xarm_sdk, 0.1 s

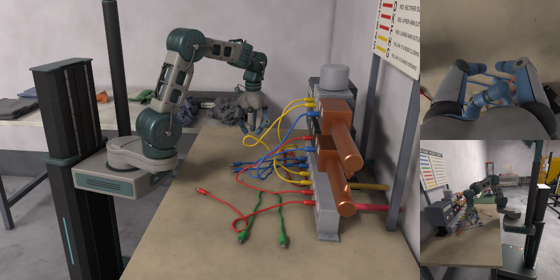R 427 289 111, -1 2 -100, 99 13 -1, 25, tips 0 -22 158, 28 0 157, 0 22 157, 23 0 98. Base. Camera 758 -962 601, -35 86 -38, 93 36 -2
arm.set_servo_cartesian([426.7, 289.0, 111.4, -179.4, -1.5, 97.7])
arm.set_gripper_position(135)
arm.move_thumb(0.0, -22.4, 157.7)
arm.move_index(28.4, 0.0, 157.3)
arm.move_middle(0.0, 22.1, 157.5)
arm.move_ring(23.4, 0.0, 98.2)
base.move(0.0, 0.0, 0.0)

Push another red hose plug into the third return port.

arm.set_servo_cartesian([462.7, 318.6, 95.9, -179.9, -1.9, 102.3])
arm.set_gripper_position(136)
arm.move_thumb(0.0, -22.5, 157.9)
arm.move_middle(0.0, 22.3, 157.0)
arm.move_ring(23.5, 0.0, 99.0)
base.move(0.1, 0.0, 0.0)
